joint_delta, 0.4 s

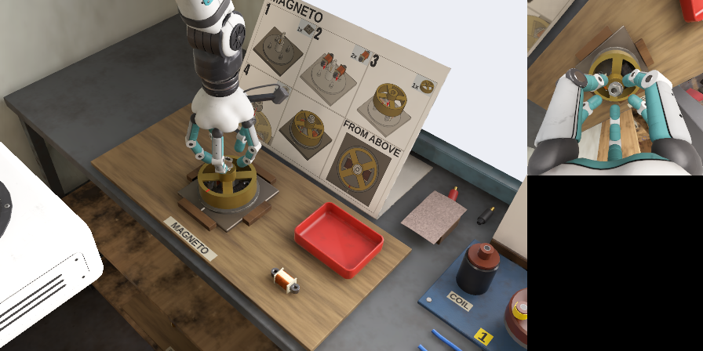R joints -14 47 111 0 22 -166, 520 117 116, 0 0 -100, -100 0 0, 46, tips 0 -31 147, 30 -9 147, 18 25 147, -18 25 147, -30 -9 146. Torso joints 849. Camera 40 -462 817, 49 50 -71, 70 -71 -1

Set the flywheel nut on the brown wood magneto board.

R499514496500489501501i500500500m499500500r499500500l499500500
